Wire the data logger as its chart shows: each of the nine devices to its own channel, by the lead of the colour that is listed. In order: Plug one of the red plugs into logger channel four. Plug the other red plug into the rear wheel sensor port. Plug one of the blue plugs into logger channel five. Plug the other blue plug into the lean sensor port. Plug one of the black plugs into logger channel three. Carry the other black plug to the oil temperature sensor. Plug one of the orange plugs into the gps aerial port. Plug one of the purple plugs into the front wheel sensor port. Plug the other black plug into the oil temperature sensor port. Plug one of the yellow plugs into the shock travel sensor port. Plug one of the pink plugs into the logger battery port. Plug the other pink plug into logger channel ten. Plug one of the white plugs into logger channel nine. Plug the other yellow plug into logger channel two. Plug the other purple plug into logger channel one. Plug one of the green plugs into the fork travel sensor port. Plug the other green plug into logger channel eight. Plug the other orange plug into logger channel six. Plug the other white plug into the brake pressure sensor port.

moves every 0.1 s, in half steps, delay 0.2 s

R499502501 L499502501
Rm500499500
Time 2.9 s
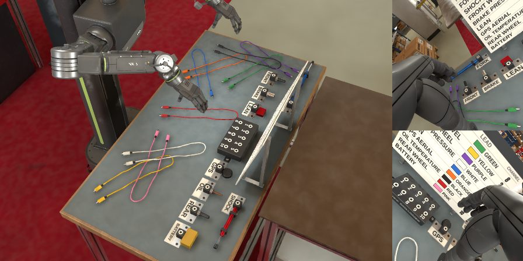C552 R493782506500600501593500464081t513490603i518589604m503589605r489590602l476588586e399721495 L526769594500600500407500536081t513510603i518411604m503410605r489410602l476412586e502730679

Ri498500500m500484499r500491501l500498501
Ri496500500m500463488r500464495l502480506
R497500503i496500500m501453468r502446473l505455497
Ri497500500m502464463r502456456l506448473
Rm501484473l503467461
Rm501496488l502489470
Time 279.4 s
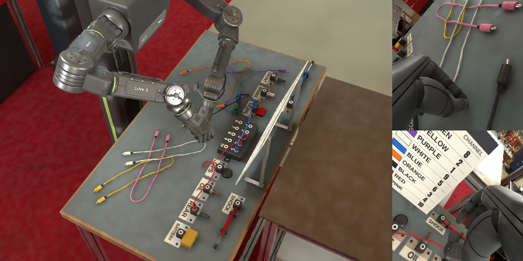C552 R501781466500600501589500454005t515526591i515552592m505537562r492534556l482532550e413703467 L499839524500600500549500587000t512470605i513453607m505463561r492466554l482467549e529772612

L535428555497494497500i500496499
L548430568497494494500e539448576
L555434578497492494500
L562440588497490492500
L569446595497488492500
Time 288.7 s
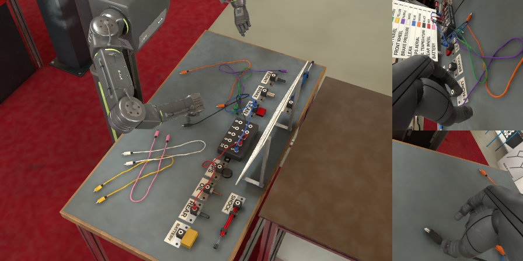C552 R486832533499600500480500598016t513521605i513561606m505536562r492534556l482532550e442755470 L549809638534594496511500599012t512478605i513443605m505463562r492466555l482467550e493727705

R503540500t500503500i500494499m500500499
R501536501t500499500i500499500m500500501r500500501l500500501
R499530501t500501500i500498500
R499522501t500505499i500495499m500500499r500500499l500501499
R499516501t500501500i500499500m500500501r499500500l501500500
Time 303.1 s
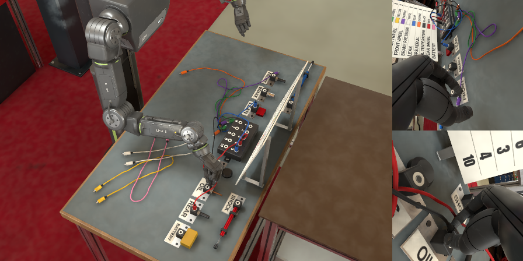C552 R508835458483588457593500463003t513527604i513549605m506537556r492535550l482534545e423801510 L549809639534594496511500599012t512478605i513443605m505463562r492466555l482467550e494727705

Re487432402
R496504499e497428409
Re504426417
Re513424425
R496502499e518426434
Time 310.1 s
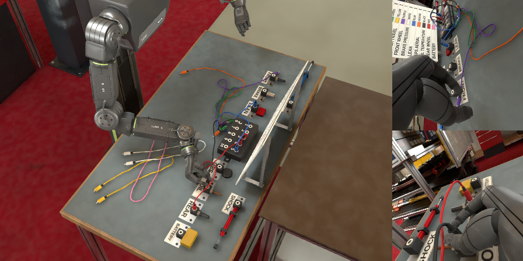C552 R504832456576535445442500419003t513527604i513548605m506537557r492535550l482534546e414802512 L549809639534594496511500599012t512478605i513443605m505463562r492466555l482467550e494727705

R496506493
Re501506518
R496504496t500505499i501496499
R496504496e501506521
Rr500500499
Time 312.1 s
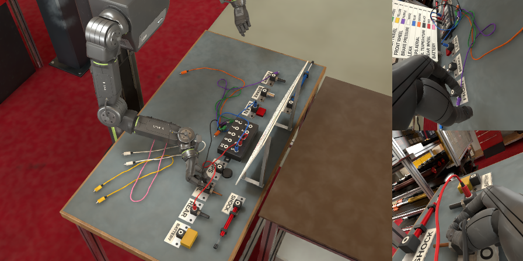C552 R504836455576535445441500419000t514533603i514541603m506538553r491536547l481535543e416804517 L549809639534594496511500599012t512478605i513443605m505463562r492466555l482467550e494727705

R497506500t500509497i501493497
Rt500510496i500492496
hold
hold
R492500503t500508498i501494498
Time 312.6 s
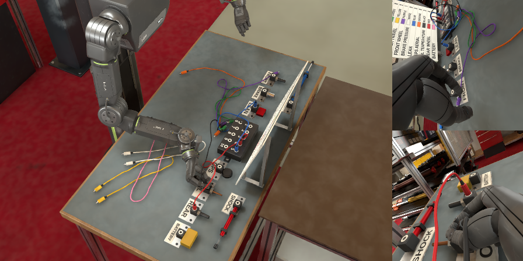C552 R504836455576535445441500419000t514534603i514541603m506537553r491536547l481535543e417804518 L549809639534594496511500599012t512478605i513443605m505463562r492466555l482467550e494727705

R484496507t500506498i501496498
R470494513500496500500t500505499i501496499e463502514
R455490517500492500500t499504499e446502525
R445492515500488500500t500501500i500499500m500500501e433498532
R439492515499484499500t500502499i500498499m500500502r500500501l501499501e426494534
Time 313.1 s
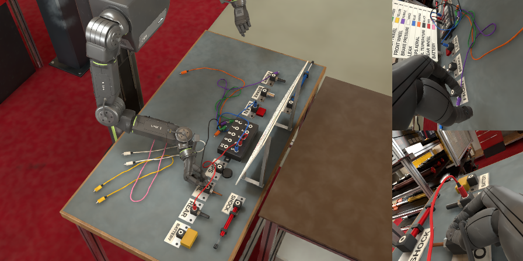C552 R500835457577535447443500418000t514534603i515542604m506537553r491536547l481535543e411804520 L549809638534594496511500599012t512478605i513443605m505463562r492466555l482467550e494727705

R438498517499480499500t500503499e424490534
R438500523499478499500t500504499i500497499e422486535
R445500532500476500500r500500501l500500501e425484538
R455500542500474500500e433482541
R473504552499476499500t500501500i500499500m500500501e452488545
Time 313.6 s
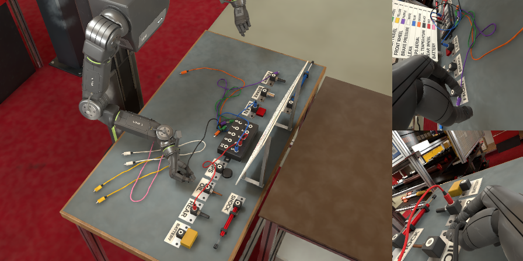C552 R488834462584535459456500410000t513533604i514543604m506538554r491536548l482534544e395802527 L549809638534594496511500599012t512478605i513443605m505463562r492466555l482467550e494727705

R490506558499480499500t500502499i500498499r500499501
R503508554501486499500m500499502l501499501
R508508545501492499500i500498499
R508510534i500498500r500500501
R506510525
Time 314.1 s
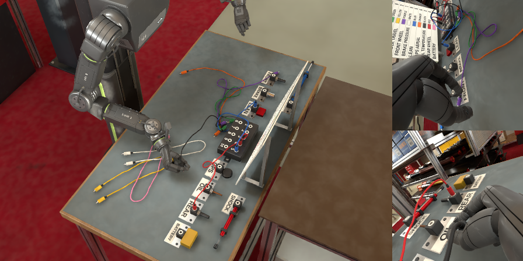C552 R486833473589535470468500405000t513533604i514543604m506537556r491535550l482534545e388800535 L549809639534594496511500599012t512478605i513443605m505463562r492466555l482467550e493727705

R503510514500498500500
R501508507
hold
hold
hold
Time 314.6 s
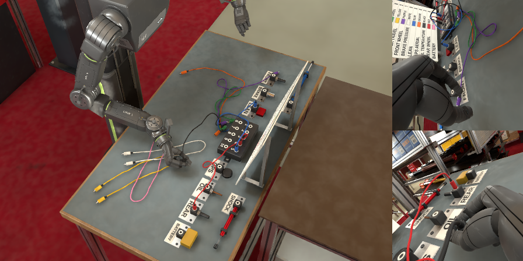C552 R487834477589535471469500405000t513533603i514543605m506537556r491535550l482533545e388800537 L549809638534594496511500599012t512478605i513443605m505463562r492466555l482467550e494727705

R496506496500500503500
R494508492501498507500
R493514487504494513500
R496508484506488520500
R496506484506482525500
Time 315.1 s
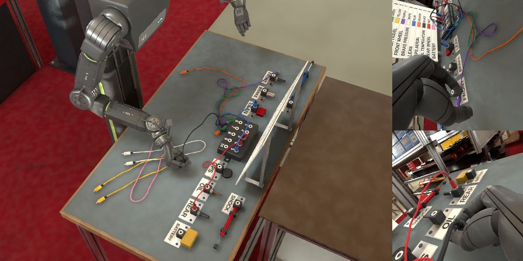C552 R486835476588538473471500404000t513533604i514543605m506537556r491535550l482533545e388800536 L549809639534594496511500599012t512478605i513443605m505463562r492466555l482467550e494727705

R497506486507476530500
R497504489507474533500
R497504489507472533500
R497508489504470533500
R497510489503468531500e492448395
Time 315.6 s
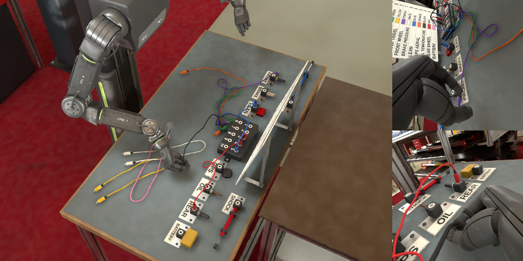C552 R486835474582556487485500401000t513533604i514543605m506537556r491535550l482533545e383796523 L549809638534594496511500599012t512478605i513443605m505463562r492466555l482467550e493727705

R497510489501468533500
R499510490499470533500t500504499i500497498
R499510490499470533500
R499508493497468531500m500501499r500500499l500501500
R499506493496468530500
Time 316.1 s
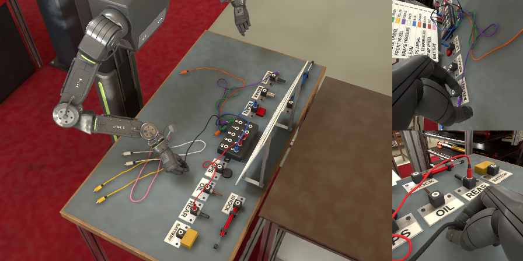C552 R485837472567574505507500400000t513533604i514542604m506537557r491535550l482533545e382786502 L549809638534594496511500599012t512478605i513443605m505463562r492466555l482467550e493726705

R499506493493468530500
R499508493493468530500
R500510494491468528500
R500510494491468528500
R499510496489468528500
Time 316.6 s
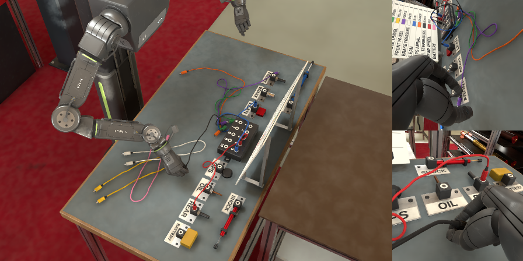C552 R485837471544589515533500406000t513534604i514543604m506538556r491535550l482534545e387774485 L549809638534594496511500599012t512478605i513443605m505463562r492466555l482467550e493726705

R499510496487468527500
R499510496486466525500
R499510496486466523500
R499504496484466521500
R500506497484466521500
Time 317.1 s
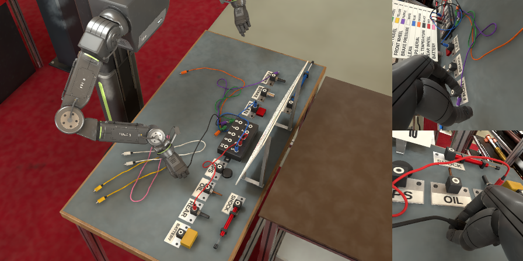C552 R484839470521597514556500417000t513534604i514543604m506538556r491535550l482534545e392769479 L549809638534594496511500599012t512478605i513443605m505463562r492466555l482467550e494727705

R499506499483466520500
R499508499482464518500
R499508499484464516500t500499501i500502501m499499507r500499506l500498505
R499510499487466513500t500502501i500499501
R499510499490470507500l500499504
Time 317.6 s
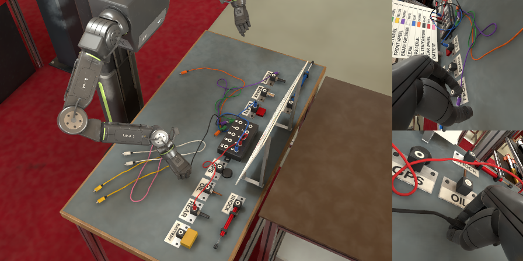C552 R484840469504600504576500435000t513533604i514543604m506537557r492534551l482534546e395767476 L549809638534594496511500599012t512478605i513443605m505463562r492466555l482467550e494727705

R499512499494476503500i500498500
R497510500499484501500t501505498i501495498m500500499r500500499l500501499
R497508500500492500500t501506497i501493497m500500497r500500497l501500498
Rl501500498
Rt500507498i501494498m500500497l500500498
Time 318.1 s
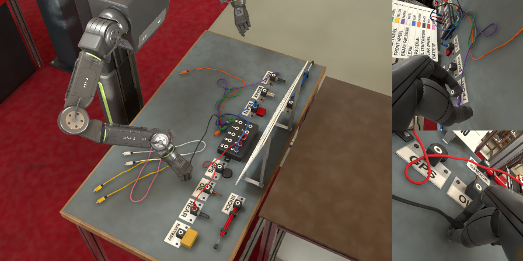C552 R484842469500600501585500448000t513533605i514544606m505537562r492534555l482533550e396766475 L549809638534594496511500599012t512478605i513443605m505463562r492466555l482467550e494727705

Rm500500497r500500498l500500498
Rr500500498l500500498
Rm500500498
Rt501505499i501495499
Rt500502500i500498500m500500501
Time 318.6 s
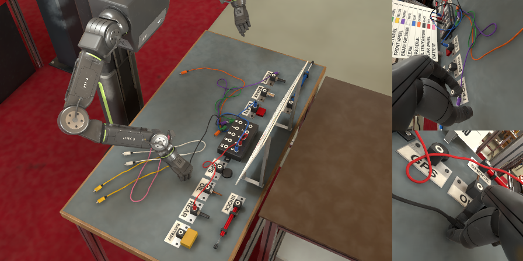C552 R484843469500600501586500448000t512534604i514544605m505537557r492534551l482533546e396766475 L549809638534594496511500599012t512478605i513443605m505463562r492466555l482467550e494727705

Rt500499500i500500499m500500501r500500501l500500501
Ri500500499
Rt500499499i500501499
Rt501499499i500504500
Rt501496499i499509499m500500501
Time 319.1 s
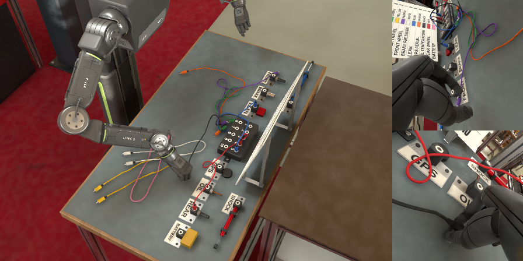C552 R484843469500600501586500448000t512531605i514544606m505537557r492533552l482533547e396766475 L549809638534594496511500599012t512478605i513443605m505463562r492466555l482467550e494727705

Rt501489499i499517498m500500503r500500502l500500501
Rt500488500i499516498m500500504
Rt500492500i499509499l500500501
Rt500498501i500502501r500500502l500500501
Ri500499501m500500501l500500501
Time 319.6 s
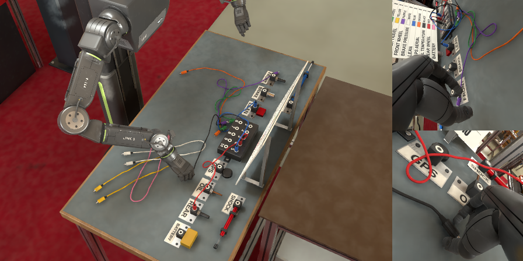C552 R484843469500600501586500448017t513519604i513560604m505536561r492533554l482533548e396766475 L549809638534594496511500599012t512478605i513443605m505463562r492466555l482467550e494727705

Rt500501500l500500502
hold
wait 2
R499494501500498500500t500502500i500497500
R501484504
R506468508t500507499i500493499m500500499r500501499l500500499
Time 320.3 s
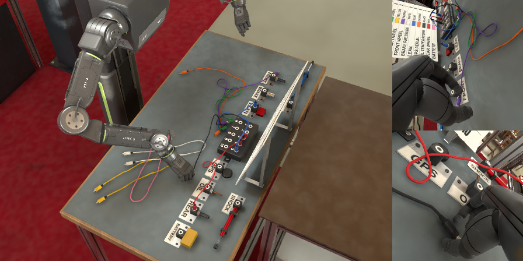C552 R484842469500600501586500448015t513520604i513559605m505536562r492533555l482533550e396766475 L549809638534594496511500599012t512478605i513443605m505463562r492466555l482467550e494727705

R510454516t500501500i500499500m500500501r500501500l501500500e503474486
R520444537t500505499i500494499m500500499l500500499
R532442558t500498500i500501500m500500501r500500501l500500501
R544450575
R554462585t500497501
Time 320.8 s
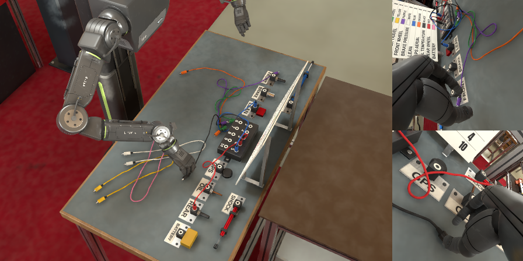C552 R487832474500600500586500449007t513525604i513554605m505536561r492534555l482533550e397763473 L549809638534594496511500599012t512478605i513443605m505463562r492466555l482467550e494727705

R559474591500502500500
R561482595500506500500
R558490598500508500500
R551498596500510500500l500500499e576568545
R542504582500510500500
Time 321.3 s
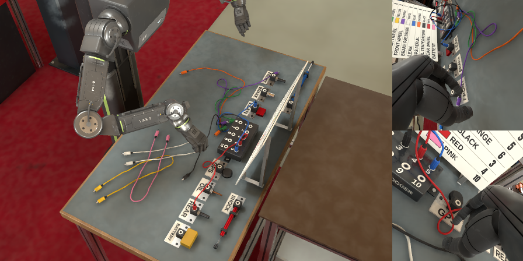C552 R500826494500600500584500446012t513522605i513556605m505536562r492534556l482533551e409777479 L549809638534594496511500599012t512478605i513443605m505463562r492466555l482467550e494727705

R538506569e572516513
R535506561501506499500e598454465
R532510555501506499500e632400437
R531518554500510500500e663370442
R532522552499512501500e671376476
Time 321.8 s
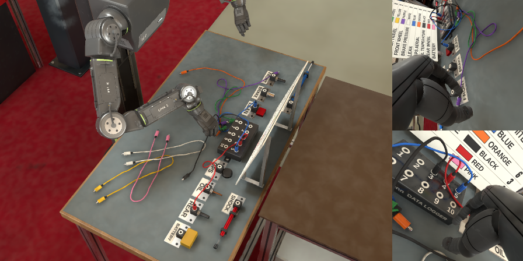C552 R509827511501600501581500442012t513522605i513556605m505536562r492534556l482533550e429777479 L549809638534594496511500599012t512478605i513443605m505463562r492466555l482467550e494727705

R531528542499514501500e640412507
R527530535e598456524
R517530525501506501500
R507526516
hold
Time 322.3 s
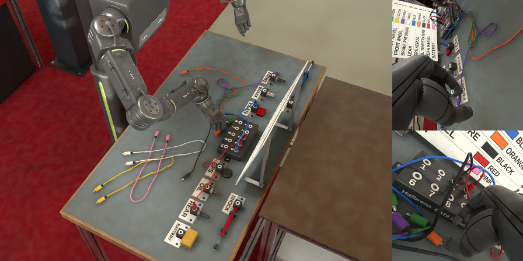C552 R516832520501600500577499436012t513522605i513556605m505536562r492534556l482533550e454762478 L549810639534594496511500599012t512478605i513443605m505463562r492466555l482467550e494726705

hold
hold
hold
R499510499500502500500t500503499i500499500
R499518499t500507498i500496499m500500498r500500498l501500499
R497528500500504500500t500502500i499500500m500501500r500499500l501500500
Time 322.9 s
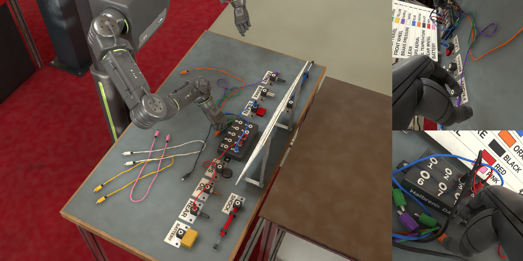C552 R516835521500600500576500435011t513522605i513556605m505536562r492534556l482533550e457763480 L549809638534594496511500599012t512478605i513443605m505463562r492466555l482467550e494727705

R496534499500504500500t500505499i500497499m500500499r500500499l500500499e504510510
R496534499501504499500i500497500m500500498r500500498l500500498
R497530497t500497501i500501501m500500501r500500501l500500501
R497524497t500495501r500500501
R497518497
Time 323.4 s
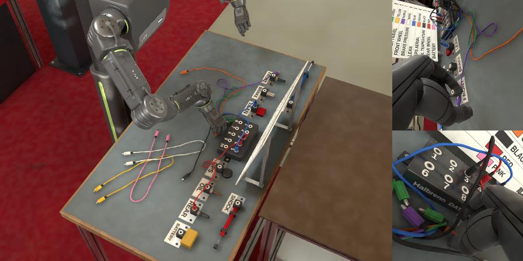C552 R516841521500600501575500433004t513528603i513553605m505536560r492534554l482533548e457766482 L549809638534594496511500599012t512478605i513443605m505463562r492466555l482467550e494727705

hold
R497508500
hold
Rt500503500i500497500
Rt500505500i500495500
hold
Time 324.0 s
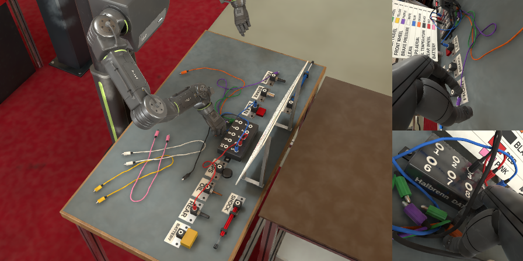C552 R516843521501600500574500433010t513523604i513555605m505537562r492534555l482533550e457767483 L549809639534594496511500599012t512478605i513443605m505463562r492466555l482467550e494727705

Rt500504500i501494500
Rt500504500i501493500
Rt500504500i501492499
Rt500501500i501494499
Rt501505498i502490496m500500498r500500499l500500499
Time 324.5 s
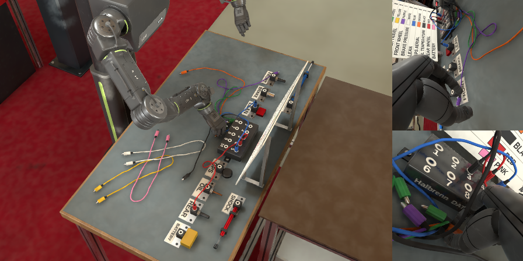C552 R516843521501600500574499433004t513528605i513552607m505537562r492534555l482533550e457767483 L549809638534594496511500599012t512478605i513443605m505463562r492466555l482467550e494727705

Rm500500497r500500497l500500498
Rt501507498i502489497
Rt500508498m500500497l500500498
R494508500r500500498l500500498
R492508494500494503500t500507498m500500497r500500498
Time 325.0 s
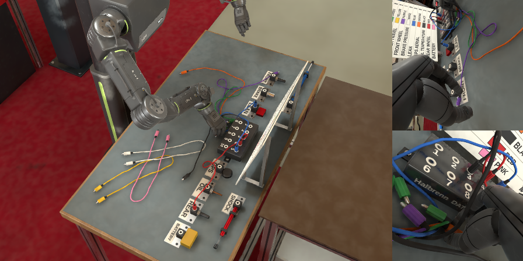C552 R516843521501600500574499433002t513529604i513550606m505537560r492534553l482533548e457767483 L549809638534594496511500599012t512478605i513443605m505463562r492466555l482467550e494727705

R489506489500488503500
R484506484500484503500m500500498r500501498l500501498
R482504482496480504500
R482504479489478508500
R483504477482476513500e507478490
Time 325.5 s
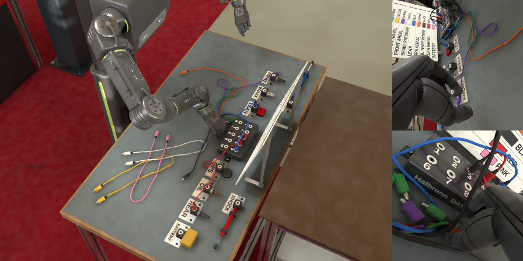C552 R515843520500600500579500439002t513528605i514549606m505537556r492534550l482534546e455765480 L549810639534594496511500599012t512478605i513443605m505463562r492466555l482467550e494727705

R484504479476476516500
R483504480472478517500
R484506484469478517500
R486508486469482517500e533486516
R489510494469486517500e559470528
